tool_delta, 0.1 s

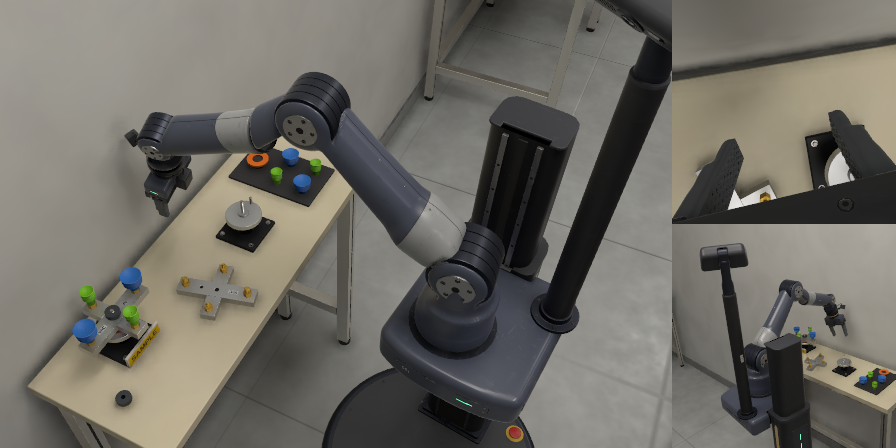R -339 1046 1022, -11 96 27, 33 -22 92, 72. Base. Camera 2062, 0 74 67, 100 0 0

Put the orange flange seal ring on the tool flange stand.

R496549527501501517500 B500500500
